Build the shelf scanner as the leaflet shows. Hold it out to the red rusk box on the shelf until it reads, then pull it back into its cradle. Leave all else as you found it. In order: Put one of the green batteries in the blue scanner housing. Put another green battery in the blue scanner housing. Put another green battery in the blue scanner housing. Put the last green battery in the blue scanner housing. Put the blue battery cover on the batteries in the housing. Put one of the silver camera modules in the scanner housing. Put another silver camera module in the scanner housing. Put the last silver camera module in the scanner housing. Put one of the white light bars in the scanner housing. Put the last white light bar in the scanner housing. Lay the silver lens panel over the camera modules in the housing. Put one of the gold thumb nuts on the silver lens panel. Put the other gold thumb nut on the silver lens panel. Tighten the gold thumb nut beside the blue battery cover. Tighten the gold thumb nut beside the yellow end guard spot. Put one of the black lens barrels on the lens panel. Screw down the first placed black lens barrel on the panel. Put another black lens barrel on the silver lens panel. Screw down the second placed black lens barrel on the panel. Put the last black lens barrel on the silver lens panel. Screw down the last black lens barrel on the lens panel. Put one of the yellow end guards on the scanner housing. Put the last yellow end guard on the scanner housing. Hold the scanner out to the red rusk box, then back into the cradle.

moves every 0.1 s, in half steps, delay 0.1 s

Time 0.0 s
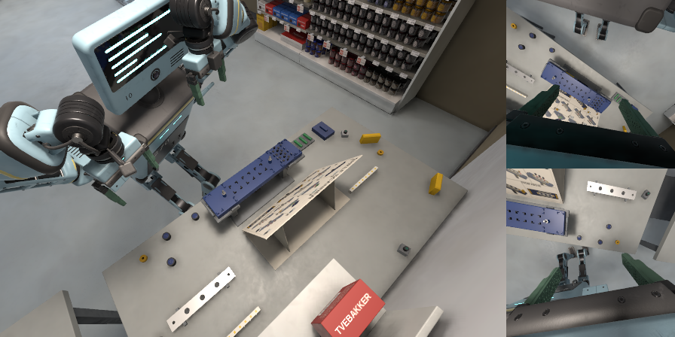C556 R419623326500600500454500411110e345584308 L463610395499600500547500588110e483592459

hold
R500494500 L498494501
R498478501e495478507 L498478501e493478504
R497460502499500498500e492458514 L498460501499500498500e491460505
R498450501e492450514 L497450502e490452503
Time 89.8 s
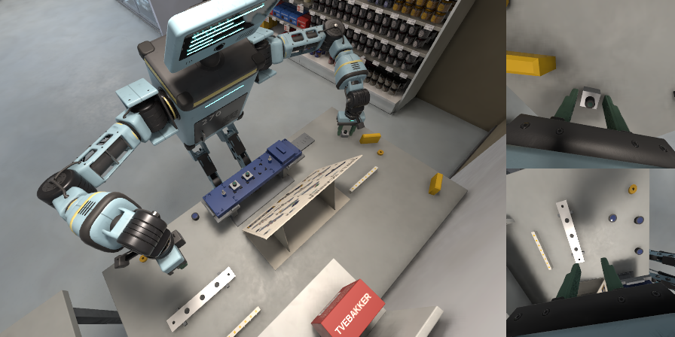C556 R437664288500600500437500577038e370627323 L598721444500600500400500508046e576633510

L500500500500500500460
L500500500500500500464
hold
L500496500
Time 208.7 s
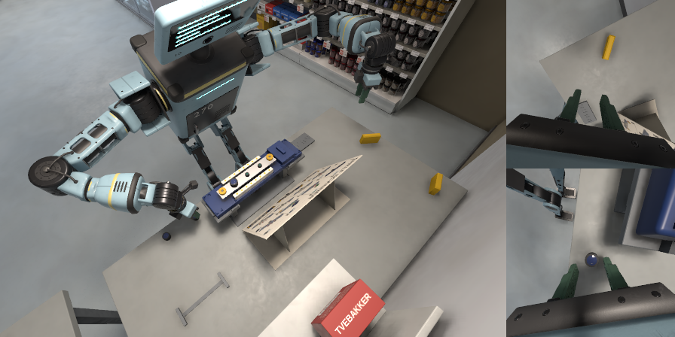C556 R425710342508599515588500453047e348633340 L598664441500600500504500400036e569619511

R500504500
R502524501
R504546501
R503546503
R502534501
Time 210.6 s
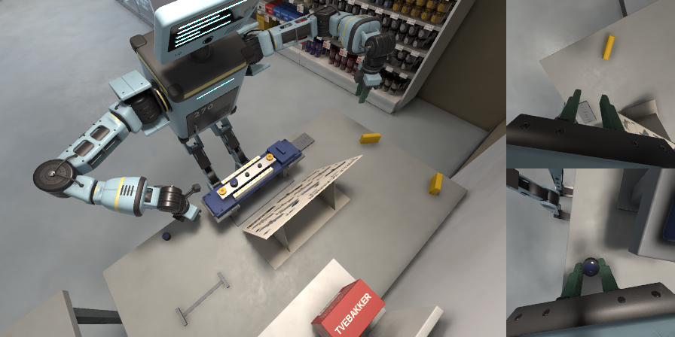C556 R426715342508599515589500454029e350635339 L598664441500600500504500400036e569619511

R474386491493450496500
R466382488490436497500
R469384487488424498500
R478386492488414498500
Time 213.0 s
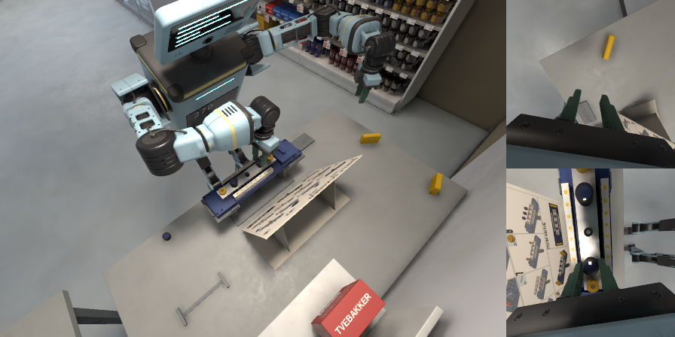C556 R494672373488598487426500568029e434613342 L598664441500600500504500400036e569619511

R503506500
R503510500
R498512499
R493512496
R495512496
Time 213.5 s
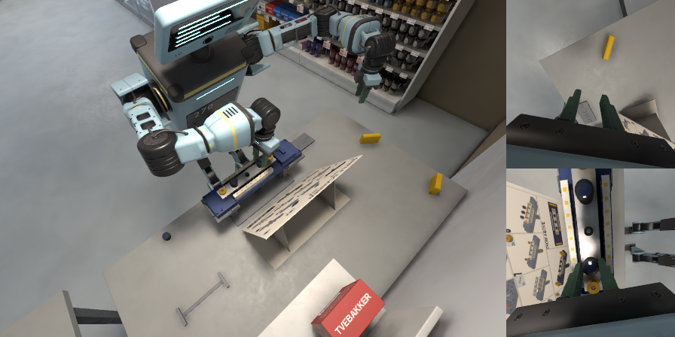C556 R494674373488598487426500568029e434614342 L598664441500600500504500400036e569619511

R498510499
R497508497
hold
hold
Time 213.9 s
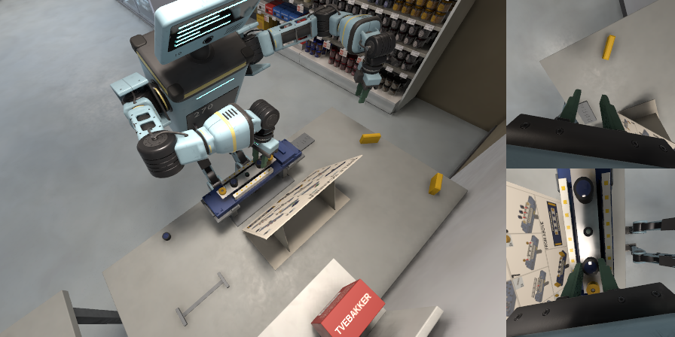C556 R494675373489599487426500568029e434614341 L598664442500600500504500400036e569619511

R497508497499500502510
hold
hold
hold
R502500501505500497500
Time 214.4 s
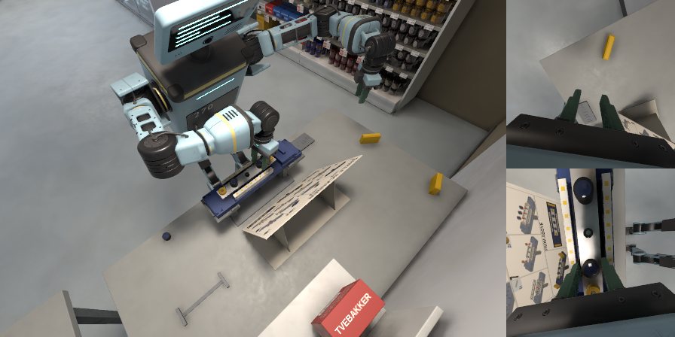C556 R494676372488598487426500568039e434615341 L598664441500600500504500400036e569619511

R502498501510500491500
R502498501516502484500
R502498501518502484500
R502500501513500487500
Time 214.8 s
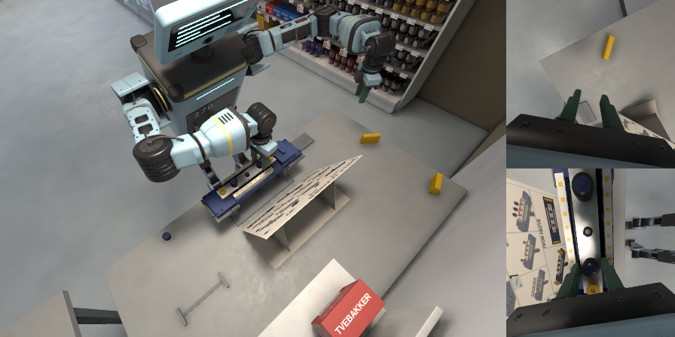C556 R494676373495600494427500568039e430617339 L598664441500600500504500400036e569619511

R502500501e487498494
hold
hold
hold
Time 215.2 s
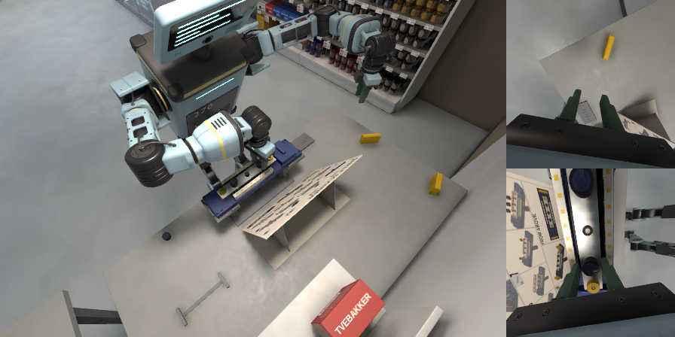C556 R494676373500600500427501568039e426617337 L598664441500600500504500400036e569618511

hold
R500500500500500500462
hold
hold
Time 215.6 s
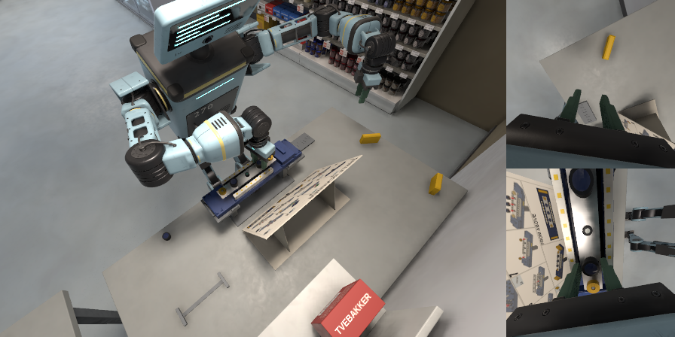C556 R494676373500600500427500568030e426617337 L598664441500600500504500400036e569618511

hold
R500500500502508501500
R500502500502548501500
R500502500500594500500
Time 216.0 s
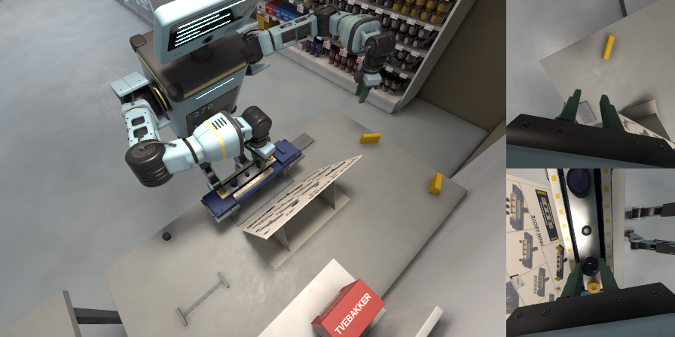C556 R494676373500600500432500573029e426617337 L598664441500600500504500400036e569618511

R500502500502614501500
R500502500502618501500e500482503
R500502500502618501500
R500502500502618501500
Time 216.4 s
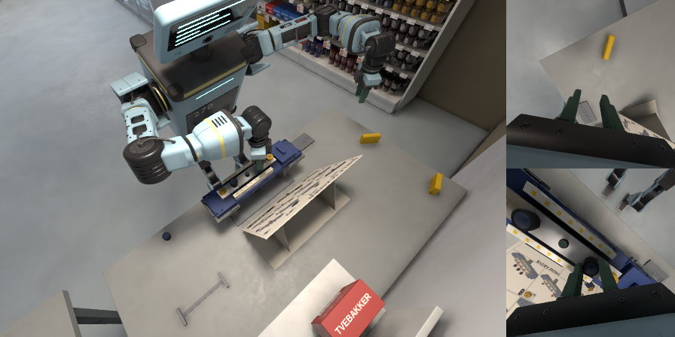C556 R494676373500600500509500600029e426615337 L598664441500600500504500400036e569618511

R500502500502618501500
R500502500502620501500e502480507
R500502500502618501500
R500502500502618501500
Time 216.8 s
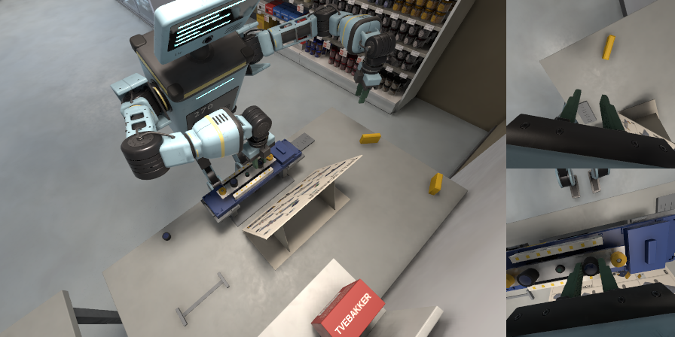C556 R494676373500600500583500556029e426611338 L598664441500600500504500400036e569618511

R500502500500618500500
R500502500500620500500e502476510
R500502500502620501500
R500502500500610500500
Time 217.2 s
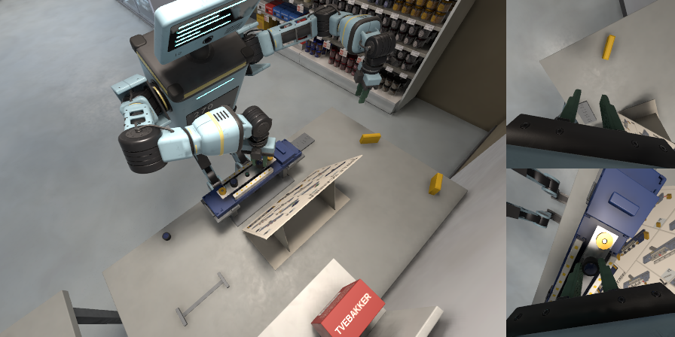C556 R494676373500600500595500470029e427607340 L598664441500600500504500400036e569618511

R500502500500568500500
R500502500502524501500
R500502500500504500500
hold
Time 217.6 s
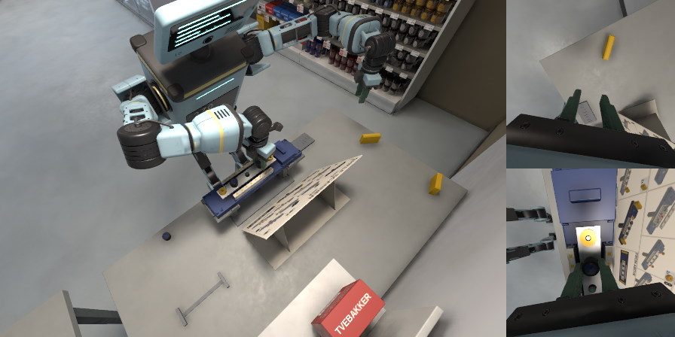C556 R494676373500600500575500434029e427604341 L598664441500600500504500400036e569619511

hold
R500500500500476500510
R500500500500448500500
R500500500500420500500
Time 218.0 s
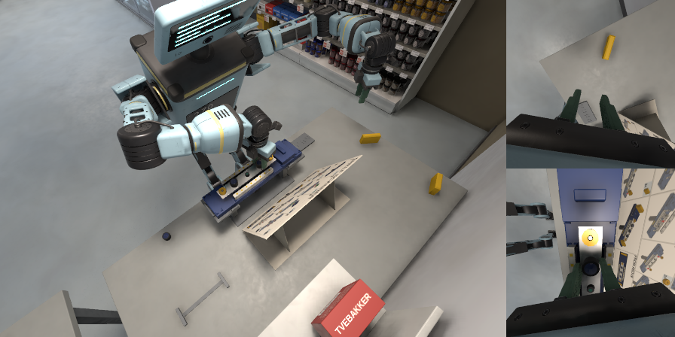C556 R494676373500600500582500443038e427604341 L598664441500600500504500400036e569619511

R500500500500400500500e498516493
R501500498501390498500
R500500500500388500500
R500498500500388500500
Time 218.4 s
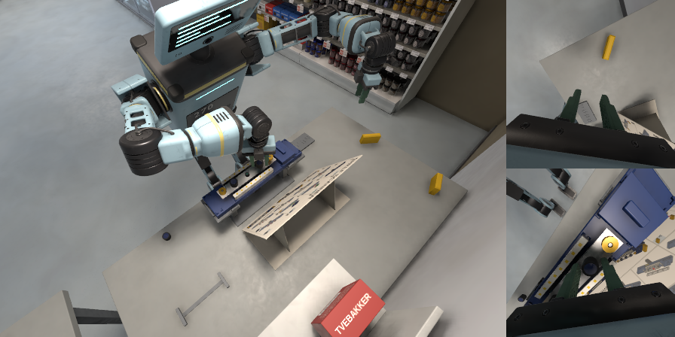C556 R494676373500600500599500514039e426608339 L598664441500600500504500400036e569619511

R500500500500388500500e501514496
R501500498501388498500
R500500500501388498500
R500500500500390497500
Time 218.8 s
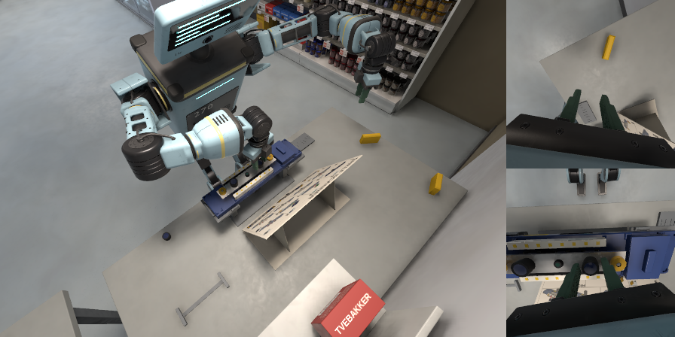C556 R494676373500600500555500583039e427612338 L598664441500600500504500400036e569618511

R500500500498388499500e500512497
R500500500500388500500
R500502500500388500500
R500502500500388500500
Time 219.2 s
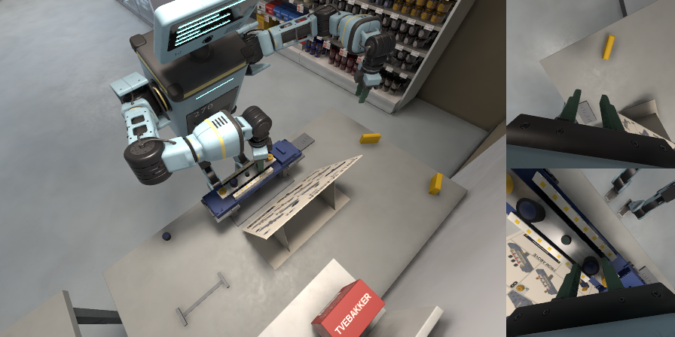C556 R494676373500600500475500597039e427616337 L598664441500600500504500400036e569618511

R500500500501388498500e501510498
R500500500501388498500
R500498500498388499500
R500498500498390499500
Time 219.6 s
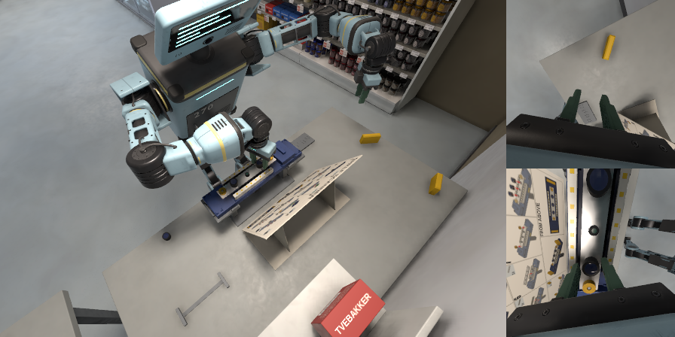C556 R494676373500600500411500546039e426619336 L598664441500600500504500400036e569619511

R500502500500388500500e503510500
R500502500500388500500
R500500500500396500500
R500500500500436500500
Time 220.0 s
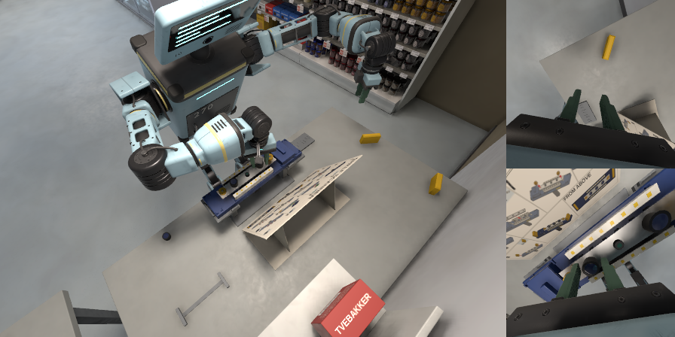C556 R494676373500600500406500465039e427621336 L598664441500600500504500400036e569619511

R500500500500476500500
hold
hold
R500500500500502500462
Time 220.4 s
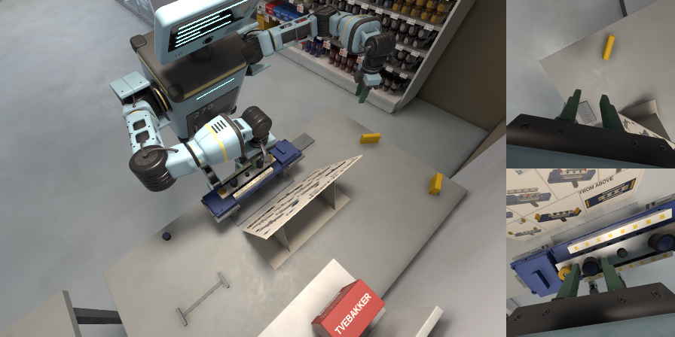C556 R494676373500600500415500447039e427622336 L598664441500600500504500400036e569619511

hold
hold
hold
R500500500500508500500
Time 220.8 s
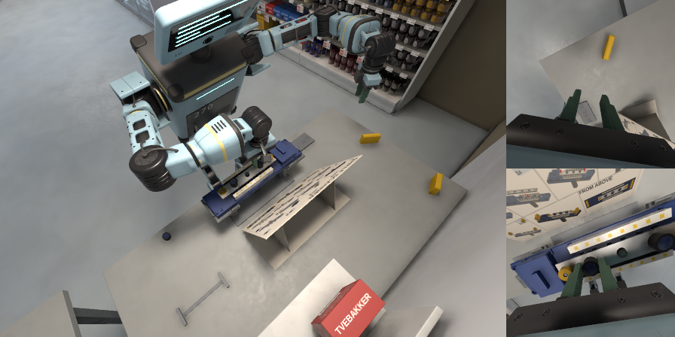C556 R494676373500600500415500448029e427622336 L598664441500600500504500400036e569619511

R500502500500548500500e497490500
R500502500500592500500
R500502500500614500500
R500502500502618501500
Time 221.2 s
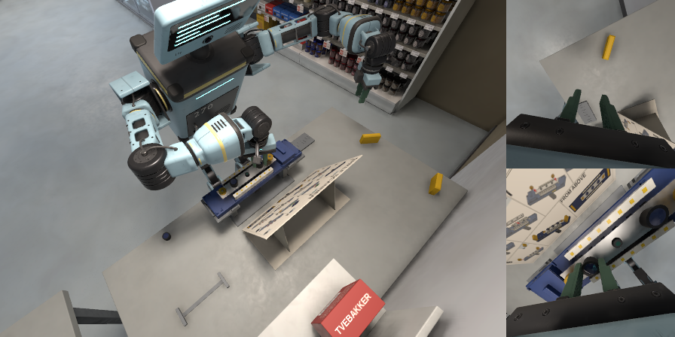C556 R494676373500600500400500492029e427621336 L598664441500600500504500400036e569618511

R500502500502618501500e499486502
R500502500502616501500
R500502500502618501500
R500502500502618501500
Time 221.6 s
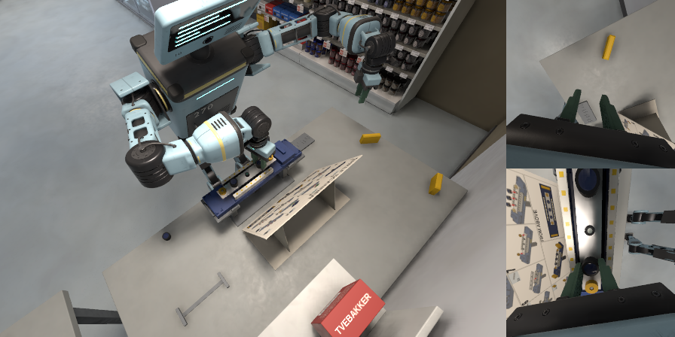C556 R494676373500600500430500571029e426618337 L598664441500600500504500400036e569619511

R500502500502618501500e502484504
R500502500502618501500
R500502500502618501500
R500502500502618501500
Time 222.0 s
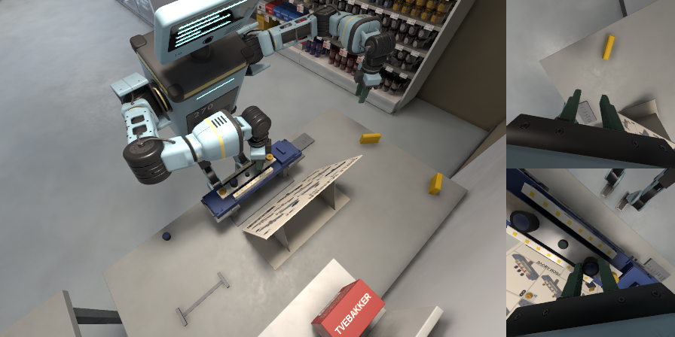C556 R494676373501600499500501600029e426615337 L598664441500600500504500400036e569619511

R500502500502616501500e499482504
R500502500502616501500
R500502500502618501500
R501502498502618501500e501482506
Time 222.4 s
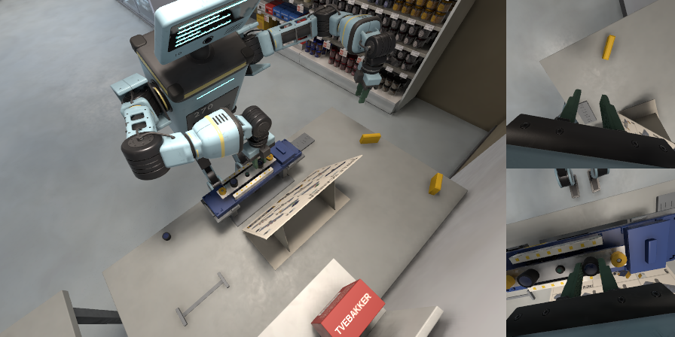C556 R494676373500600499584500555029e426611338 L598664441500600500504500400036e569619511

R501502498503618500500
R500502500500618500500
R500502500500618500500e501478508
R500502500500608500500
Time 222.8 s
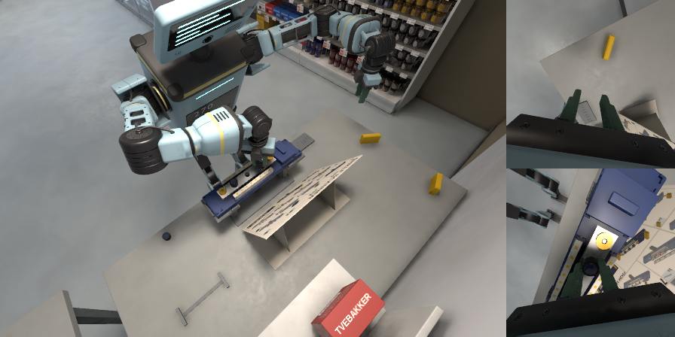C556 R494676373500600500595500470029e427607340 L598664441500600500504500400036e569618511

R500502500500568500500
hold
hold
hold
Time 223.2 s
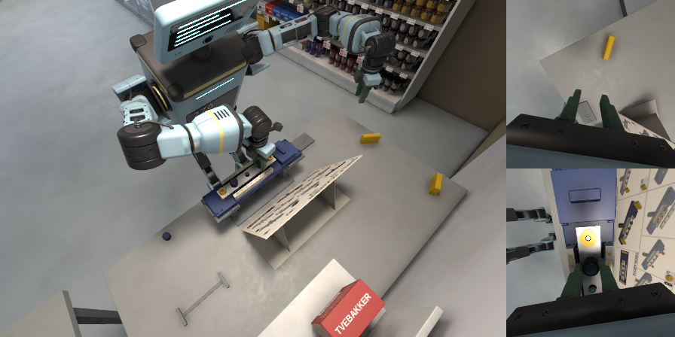C556 R494676373500600500575500434029e427604341 L598664441500600500504500400036e569618511

R500502500500476500510
R500500500500448500500
R500498500500420500500
R500498500500400500500
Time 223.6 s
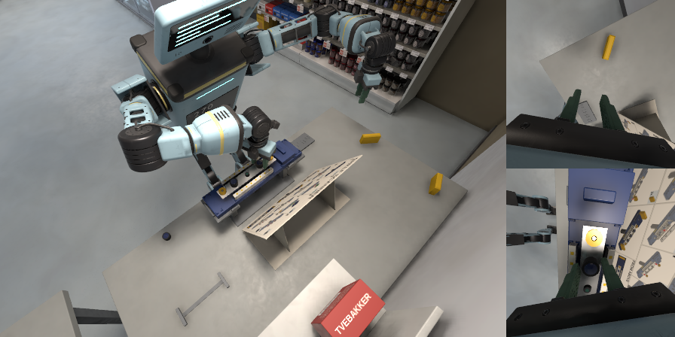C556 R494676373500600500589500455039e427606340 L598664441500600500504500400036e569618511

R500500500500390500500e496518492
R501500498501388498500
R500500500501388498500
R500500500500388500500e501516496
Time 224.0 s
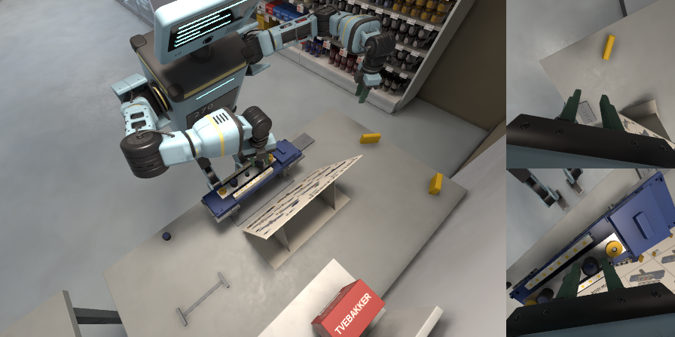C556 R494676373500600500594500535039e426610339 L598664441500600500504500400036e569619511

R500500500498388499500
R500500500500388497500
R500500500500390500500
R500502500500388500500e500510497
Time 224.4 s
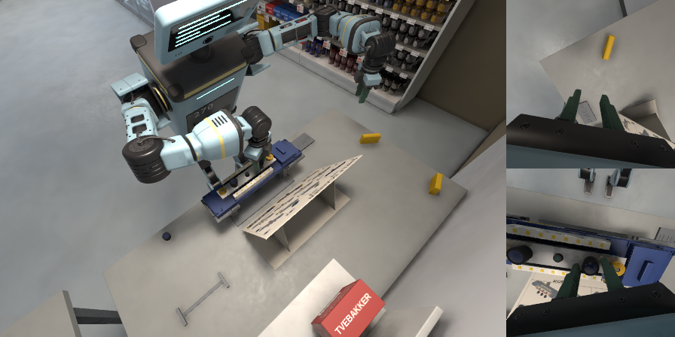C556 R494676373500600500537500593039e426614337 L598664441500600500504500400036e569619511

R500500500500388500500
R500500500500388500500
R500500500501388498500
R500500500501388498500
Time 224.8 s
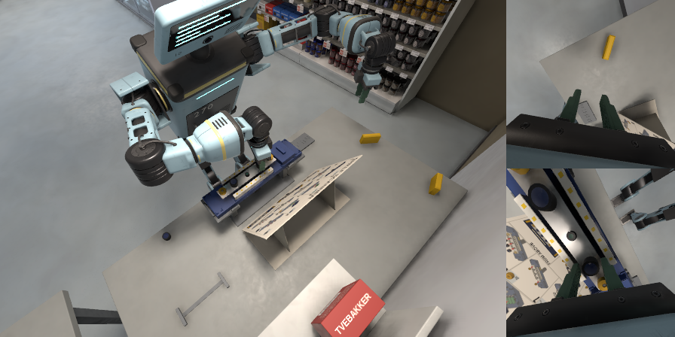C556 R494676373500600500455500589039e427617337 L598664441500600500504500400036e569619511

R500502500500388500500e503508500
R500500500498388499500
R500500500500388497500
R500500500500388500500
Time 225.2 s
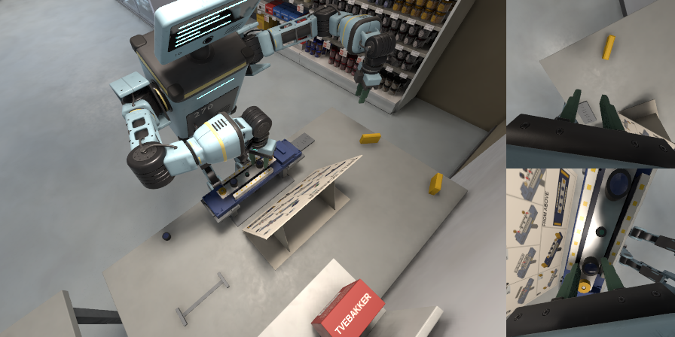C556 R494676373500600500403500526039e427619336 L598664441500600500504500400036e569619511

R500500500500390500500
R500500500500396500500e498504499
R500500500500434500500
hold
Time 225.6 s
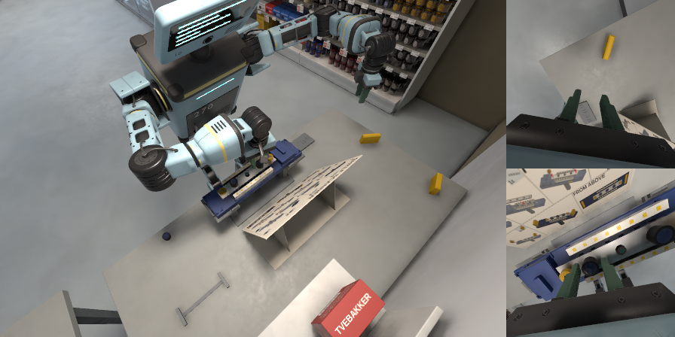C556 R494676373500600500410500457039e427622336 L598664441500600500504500400036e569618511

hold
R500500500500500500500
hold
R500500500500500500462
hold
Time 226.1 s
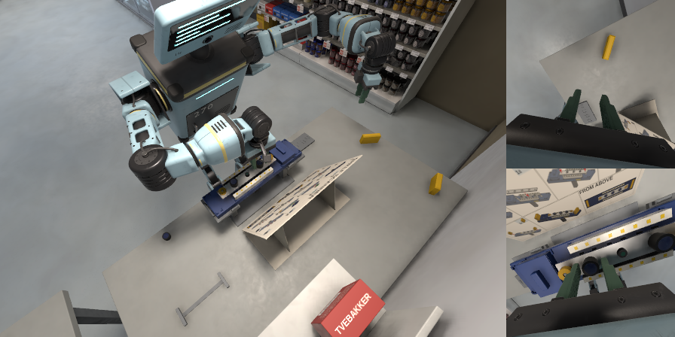C556 R494676373500600500415500447038e427622336 L598664441500600500504500400036e569618511

hold
hold
R500502500500508500500
R500502500500550500500
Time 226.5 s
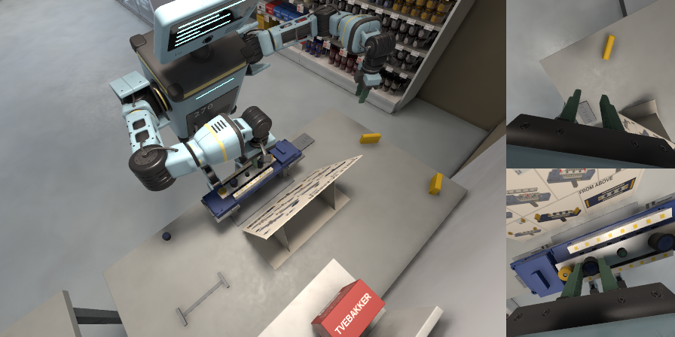C556 R494676373500600500414500448029e427622336 L598664441500600500504500400036e569618511

R500504500500594500500
R500504500500614500500
R500504500502616501500e499486502
R500504500502616501500
